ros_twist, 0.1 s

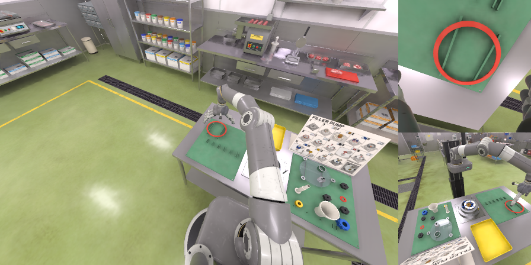R 724 340 113, -1 0 -100, -26 97 0, 152, tips 0 -113 161, 30 112 164, 0 111 164, -30 112 164. Base. Camera 8 188 911, 55 25 -80, 41 -91 0

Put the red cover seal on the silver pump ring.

twist: {linear: {x: 0.001, y: 0.013, z: -0.094}, angular: {x: 0.00, y: 0.00, z: 0.00}}
gripper: {position: 0.152}
thumb: {thumb_x: 0.000, thumb_y: 0.000, thumb_z: 0.000}
index: {index_x: 0.000, index_y: 0.000, index_z: 0.000}
middle: {middle_x: 0.000, middle_y: 0.000, middle_z: 0.000}
ring: {ring_x: 0.000, ring_y: 0.000, ring_z: 0.000}
cmd_vel: {linear: {x: 0.000, y: 0.000}, angular: {z: 0.00}}
